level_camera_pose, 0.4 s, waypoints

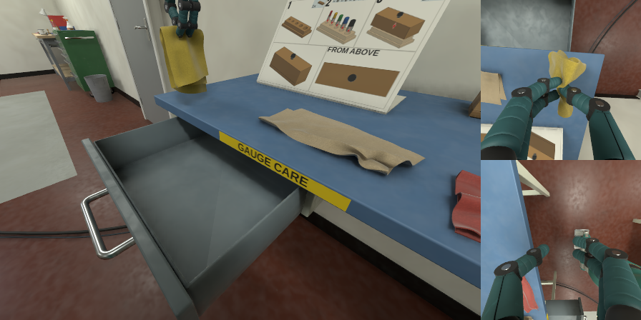R 399 47 -261, 0 100 1, -72 1 -69, 36, tips 0 -27 146, 12 26 146, -12 26 147. L -129 5 510, -2 100 -1, -70 -1 71, 0, tips 0 6 145, 12 -6 146, -12 -8 146. Base. Head 46 36. Camera 1032, 0 58 81, 100 0 0
R600512185500600501428501431036t500500500i500500500m500500500 L468501378498600499430499571000t500500500i500500500m500500500 B500500500 E500500

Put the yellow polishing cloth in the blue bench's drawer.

Rm500501500 L432509370498600498430500571000t500478487i500516492m500515493 E499500
